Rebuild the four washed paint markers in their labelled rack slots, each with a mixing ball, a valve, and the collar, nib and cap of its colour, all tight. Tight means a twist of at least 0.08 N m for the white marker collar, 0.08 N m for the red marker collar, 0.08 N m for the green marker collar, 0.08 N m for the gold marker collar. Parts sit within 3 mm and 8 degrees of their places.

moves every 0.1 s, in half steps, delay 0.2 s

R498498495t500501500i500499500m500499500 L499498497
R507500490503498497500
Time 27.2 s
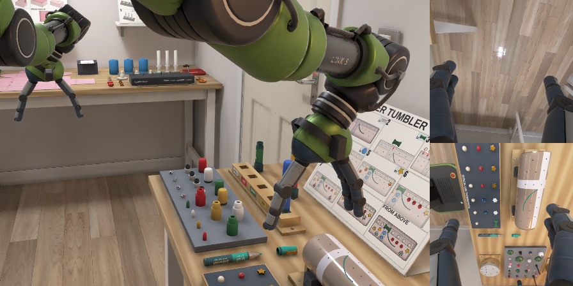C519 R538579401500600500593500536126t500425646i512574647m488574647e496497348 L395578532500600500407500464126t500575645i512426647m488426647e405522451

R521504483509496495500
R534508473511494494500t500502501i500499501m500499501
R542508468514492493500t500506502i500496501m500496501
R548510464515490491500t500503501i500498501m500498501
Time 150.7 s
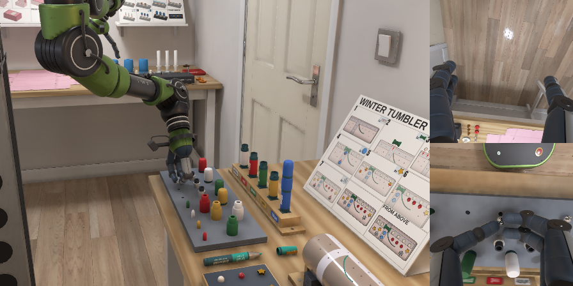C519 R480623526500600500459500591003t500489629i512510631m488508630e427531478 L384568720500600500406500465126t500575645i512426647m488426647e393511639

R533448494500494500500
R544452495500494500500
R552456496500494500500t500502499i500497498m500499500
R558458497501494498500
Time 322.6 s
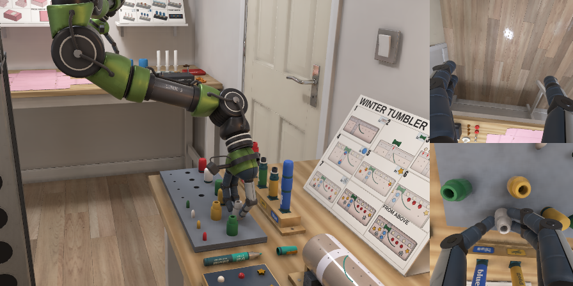C519 R516621486498600504449496586016t500484645i512516646m488517646e431531480 L384568720500600500406500465126t500575645i512426647m488426647e393511640

Rt500510496
Ri500491497m500490497
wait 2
R498490499t500511496
R498480499
R498474499
R499472497
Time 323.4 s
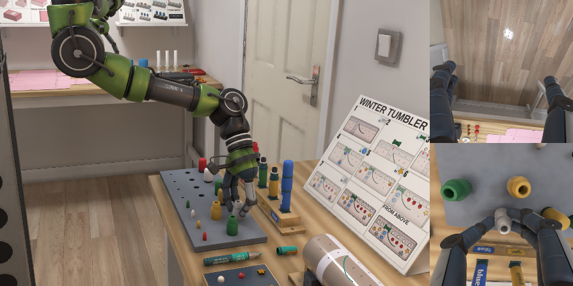C519 R516621486498600504449496586016t500484644i512516646m488517646e431531480 L384568720500600500406500465126t500575645i512426647m488426647e393511640

hold
R499490497
hold
hold
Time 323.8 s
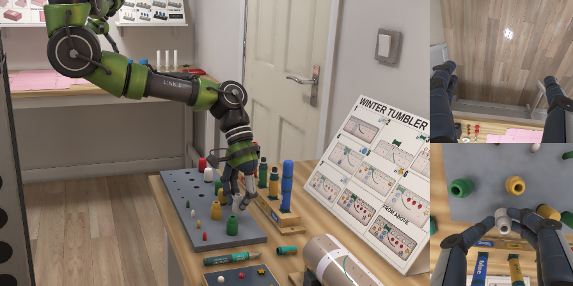C519 R516617486498600504449496586016t500484644i512516646m488517646e429531480 L384568720500600500406500465126t500575645i512426647m488426647e393511640

R499492497
R499484497
R501474498
R501470498
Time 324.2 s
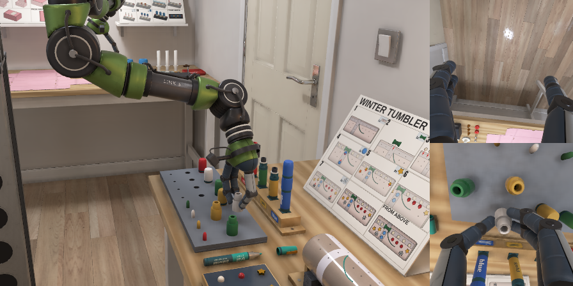C519 R516616486498600504449496586016t500484644i512516646m488517646e429531479 L384568720500600500406500465126t500575645i512426647m488426647e393511640

R501464498
R501460498500498500500
R500456500500492500500
R500452504500482500500
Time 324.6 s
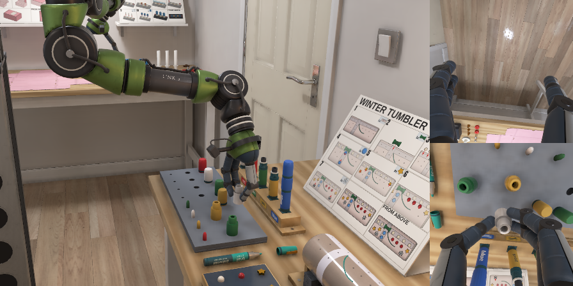C519 R516610486498600504449496586016t500484644i512516646m488517646e428531479 L384568720500600500406500465126t500575645i512426647m488426647e393511640

R497452512500474500500
R497454523500468500500
R494462534502464501500
R494470545502462501500
